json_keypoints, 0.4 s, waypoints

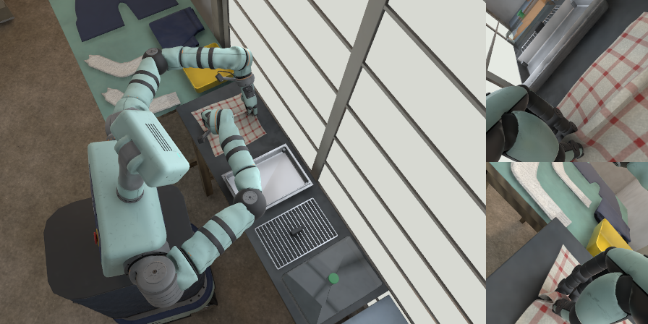R 361 287 29, 1 0 -100, -18 98 0, 0, tips 12 38 102, 19 46 105, 3 48 103. L 512 311 30, 1 -1 -100, -18 98 -1, 0, tips 11 -34 103, 18 -42 105, 4 -45 104. Base. Camera 270 -467 1308, 12 42 -90, 96 -28 -1
{"right": {"points": [360.4, 286.6, 149.3, 362.9, 276.7, 29.3, 359.4, 296.4, 29.2], "thumb": [12.5, 38.2, 101.8], "index": [18.6, 46.2, 104.7], "middle": [3.2, 47.9, 102.7]}, "left": {"points": [511.2, 312.5, 150.1, 510.1, 321.2, 30.0, 513.8, 301.6, 30.2], "thumb": [11.1, -33.6, 103.4], "index": [17.7, -42.2, 105.3], "middle": [4.0, -44.5, 103.6]}, "base": [0.0, 0.0, 0.000]}

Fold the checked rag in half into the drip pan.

{"right": {"points": [361.3, 286.3, 172.4, 363.6, 276.3, 52.4, 360.1, 296.0, 52.4], "thumb": [16.0, 59.7, 89.6], "index": [16.0, 27.6, 95.4], "middle": [3.7, 44.7, 101.3]}, "left": {"points": [511.9, 312.3, 172.2, 510.8, 320.9, 52.1, 514.4, 301.3, 52.3], "thumb": [16.1, -61.6, 89.4], "index": [15.8, -22.0, 94.3], "middle": [4.0, -37.5, 100.6]}}
